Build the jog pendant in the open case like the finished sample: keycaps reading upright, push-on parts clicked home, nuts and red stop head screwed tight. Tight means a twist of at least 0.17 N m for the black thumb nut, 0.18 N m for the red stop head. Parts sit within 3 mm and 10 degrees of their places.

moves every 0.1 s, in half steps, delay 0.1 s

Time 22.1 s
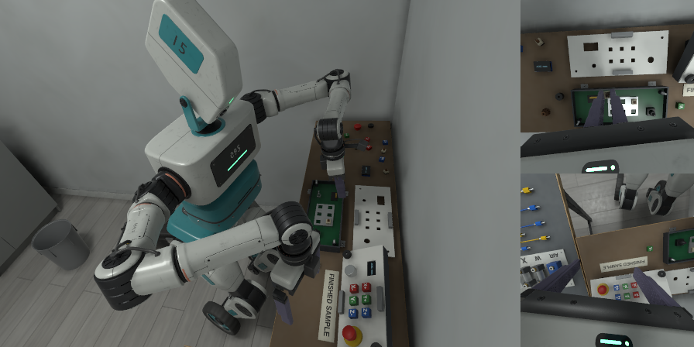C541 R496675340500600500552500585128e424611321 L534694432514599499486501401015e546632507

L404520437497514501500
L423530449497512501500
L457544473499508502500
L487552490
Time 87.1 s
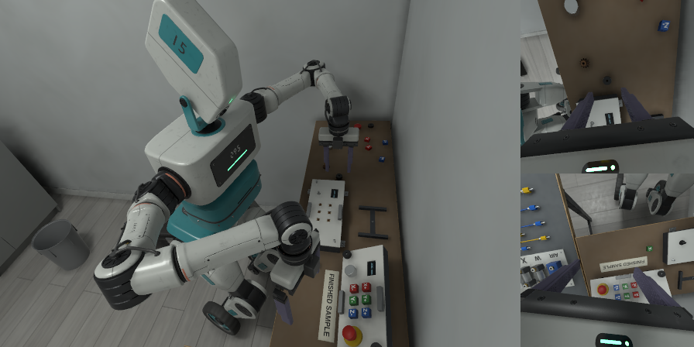C541 R497675340500600500552500585128e424611321 L541700470500600499597500477056e530637543

L506534511
L502522501
L500512500
hold
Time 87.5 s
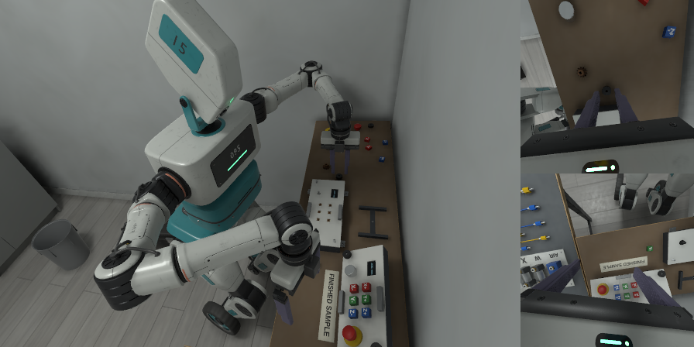C541 R497675340500600500552500585128e424611321 L542706473500600500597500476036e527639547

hold
hold
L499514502
L497526501
L497528501
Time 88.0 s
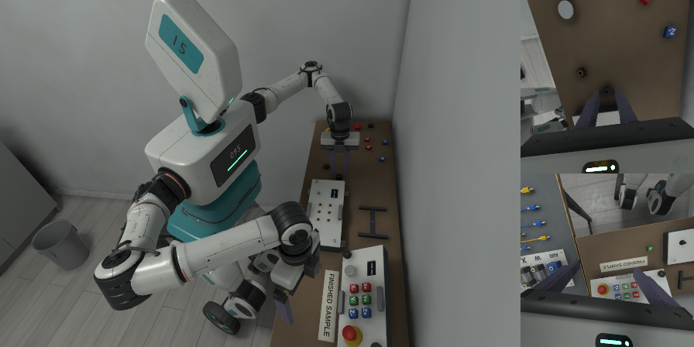C541 R497675340500600500552500585128e424611321 L542708474500600500597500477036e527639547

L500524500498500499476
L500516500
L500506500500500500500
hold
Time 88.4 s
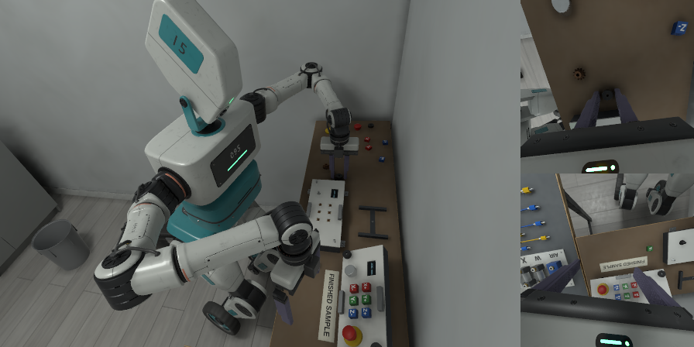C541 R497675340500600500552500585128e424611321 L542713474500600500597500477036e526640547

hold
hold
hold
hold
L500454500
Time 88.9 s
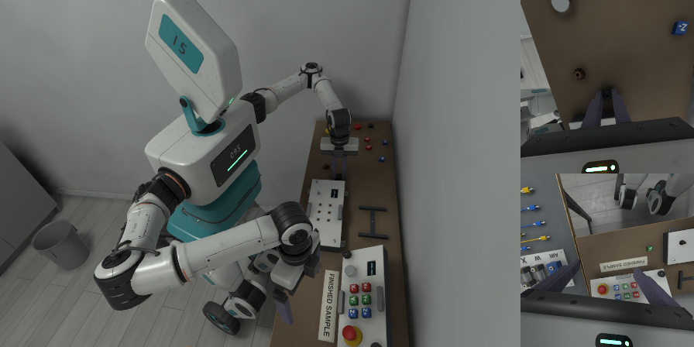C541 R497675340500600500552500585128e424611321 L542713474500600500597500477022e527640547

L498412493
L488418453
L480446408e563482415
L475470383e573482389
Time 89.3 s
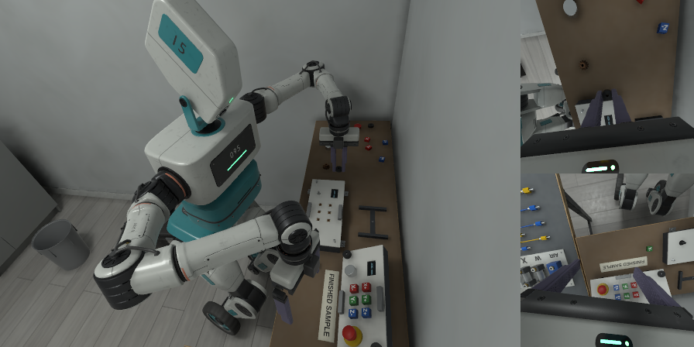C541 R496675340500600500552500585128e424611321 L540699467500600500597500477022e529638544

L471482375e564482375
L471492375
L471494375
L471498375
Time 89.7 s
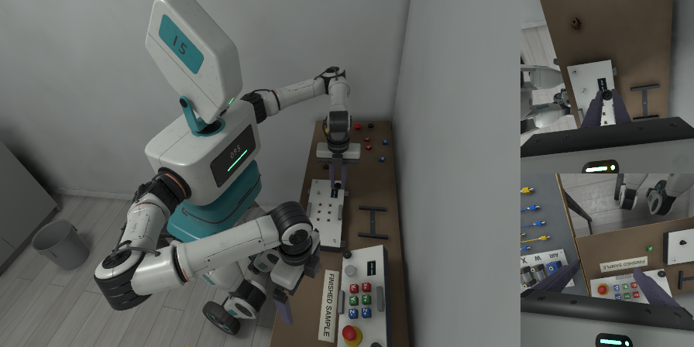C541 R497675340500600500552500585128e424611321 L534695440500600501597500477022e544634517

L471502375
L472506378
L473510382
L478514397
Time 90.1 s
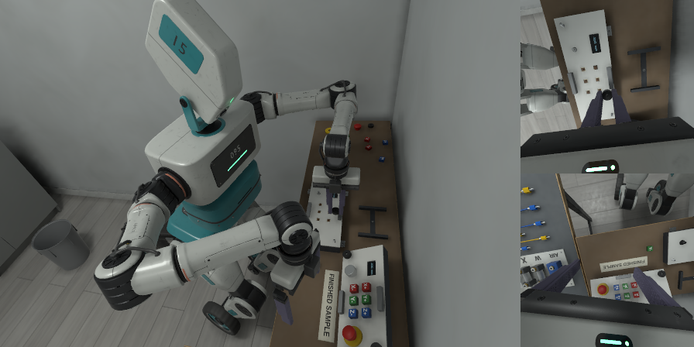C541 R497675340500600500552500585128e424611321 L528695413500600501597501477022e547633488

L483516416
L490520443
L494522466
L499516487
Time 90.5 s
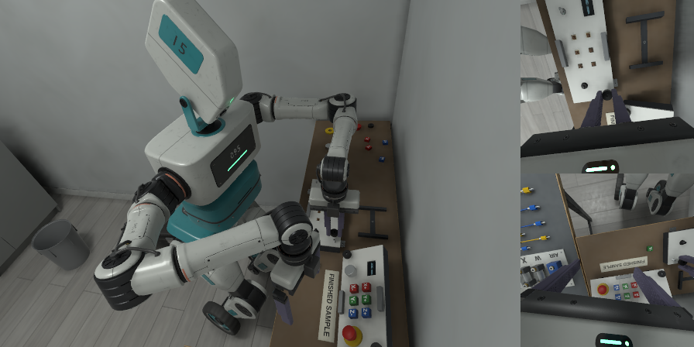C541 R497675340500600500552500585128e424611321 L525699397500600501597500477022e543635470

hold
hold
L500500500
hold
L501504498
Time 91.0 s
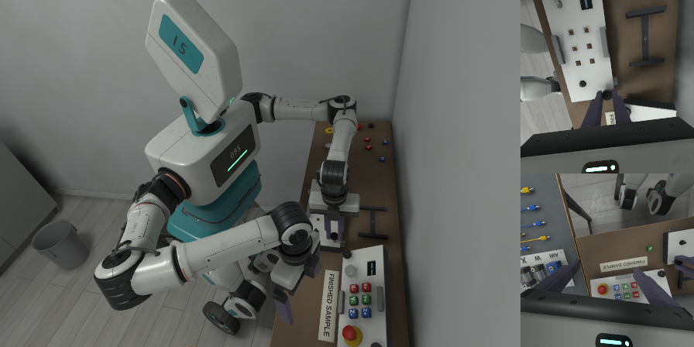C541 R497675340500600500552500585128e424611321 L524700396500600500597500477022e543636469

L501510498
L500512500e500500500
L500512500e500500500
L500510500e500502500
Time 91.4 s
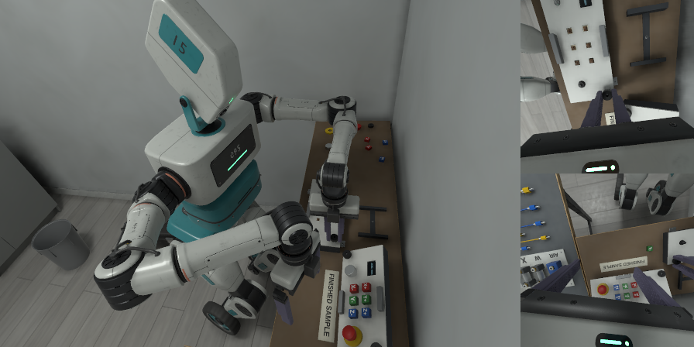C541 R497675340500600500552500585128e424611321 L524702396500600500597500477022e543636468

L500510500
hold
hold
hold
L500502500500500500510
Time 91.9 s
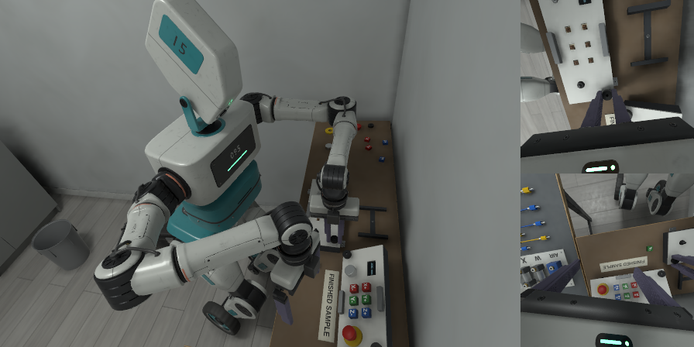C541 R497675340500600500552500585128e424611321 L524704395500600500597500477022e543637468

hold
hold
hold
L500492500
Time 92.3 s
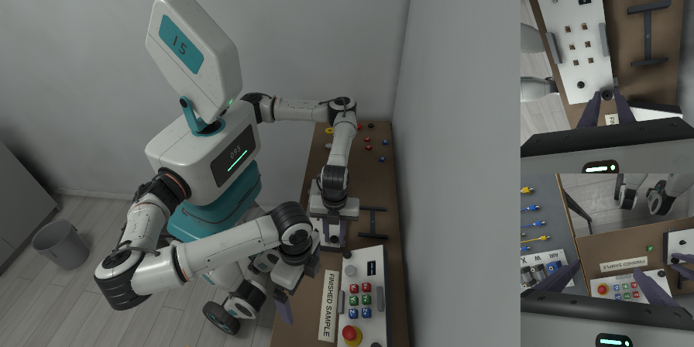C541 R497675340500600500552500585128e424611321 L524704395500600500597500477032e543637468

L500478500
R508508514500492500460 L510470523
R519522540500480500460 L529470563
R536528572500468500460 L543478598500500500504
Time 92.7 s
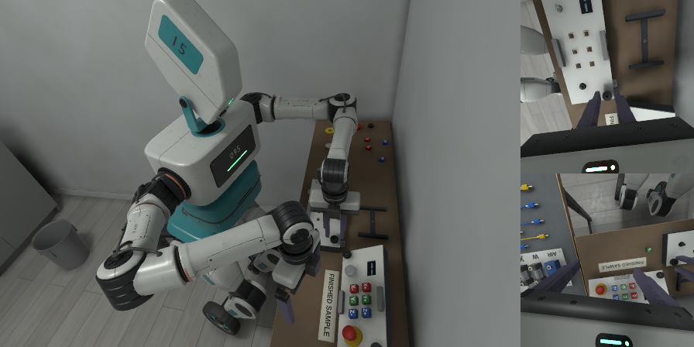C541 R498677342500600500549500587128e425611321 L526699399500600500597500477032e543635470

R551528601500460500500 L550486616
R560526617500456500500e591494542 L553490619
R560524622500456500460e596496552 L552492621
R560526622501456498460e593506558 L553496623
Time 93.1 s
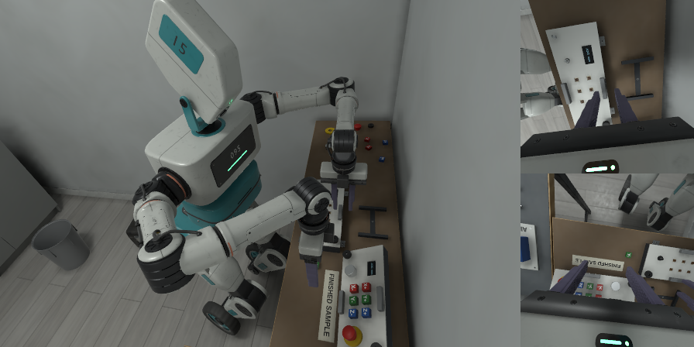C541 R509683364499600499520501598081e441611327 L537696424501600499597499477036e547634495

R561532620503458499463e591514565 L554498622
R555540607503460499500e582520566 L552498621
R544546586501464498500 L552498621
R531548559501474498500 L552498621
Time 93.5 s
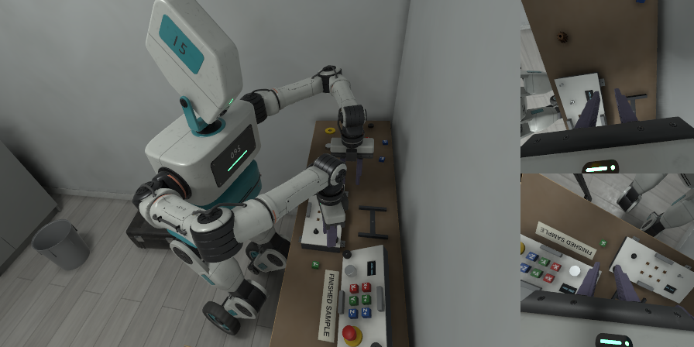C541 R521690389499600500488500599036e461614342 L548696451500600499597500477036e542635523

R516546530501484498500 L554500622
R506536511501492498500 L554502622
R503520503 L552504621
L552504621
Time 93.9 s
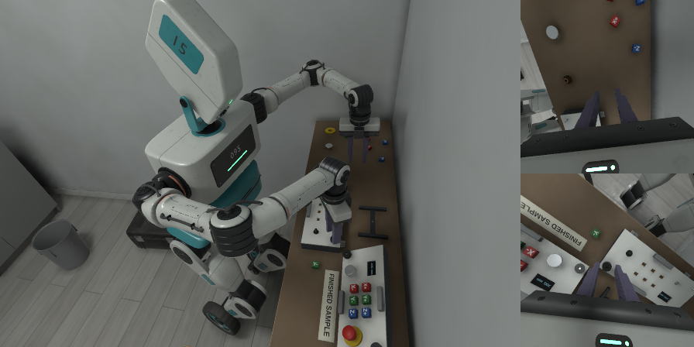C541 R524699395500600500478500597036e467619348 L560696478500600499597500477036e529637544

R503502499 L554504622
L554504622
L554506622
L554508622
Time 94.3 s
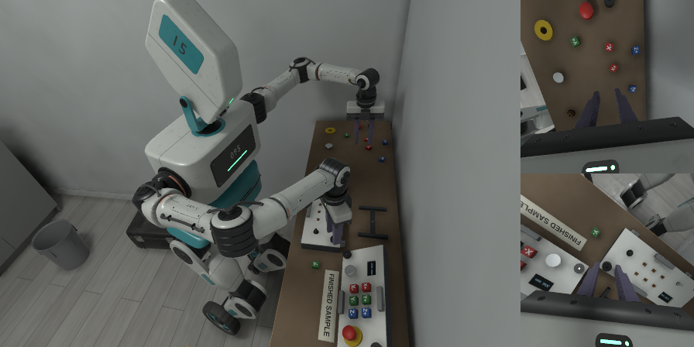C541 R524700395500600500478500597036e468620348 L571697505500600499597500477036e518637555

L552510621
L553510619
L553514617
L549518607
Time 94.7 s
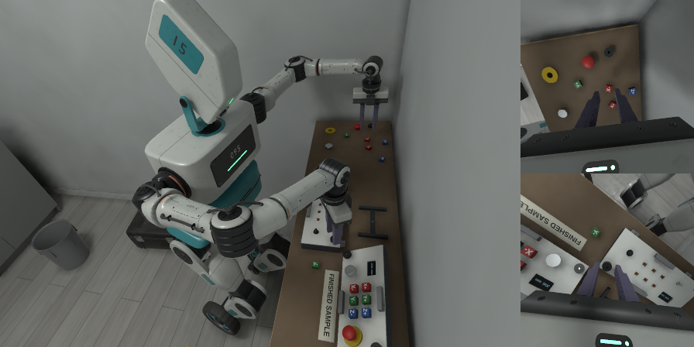C541 R524700395500600500478500597036e468620348 L582699532500600499597500477036e513637559

L540520591
L530524567
L522528538
L512524518
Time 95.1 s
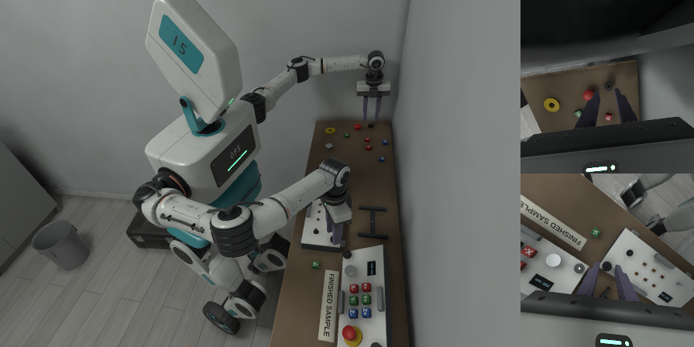C541 R524700395500600500478500597036e468620348 L590704550500600499597500477036e515638558

L506514507
L502506501
hold
hold
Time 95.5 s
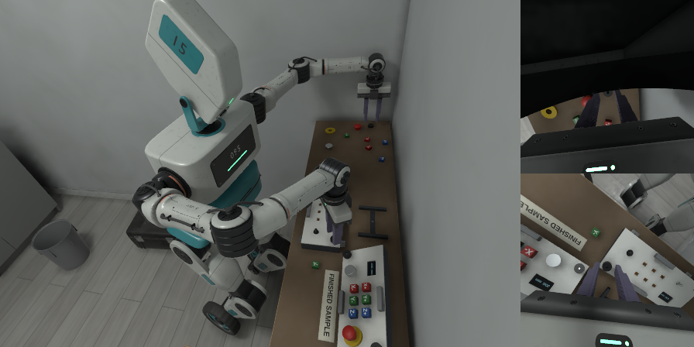C541 R524700395500600500478500597036e468620348 L591707551500600500597500477036e516638557

hold
R500508500 L501514496
R502516501500498500500 L502528494
R502518501 L502530494
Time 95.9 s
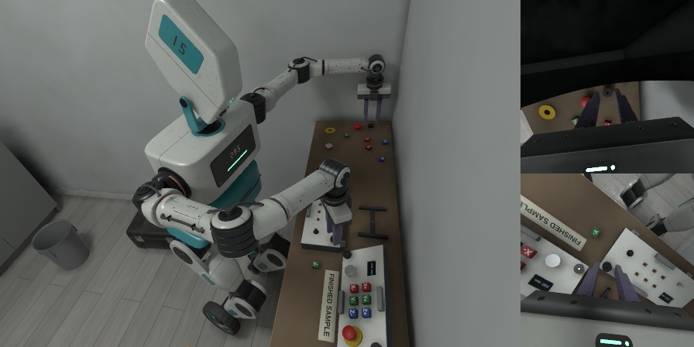C541 R524701395500600500478500597036e468620348 L591709551500600500597500477036e516638557

R500514500500500500476 L501524498500500500477
R498510499 L498514499
R500506500 L500506500
hold
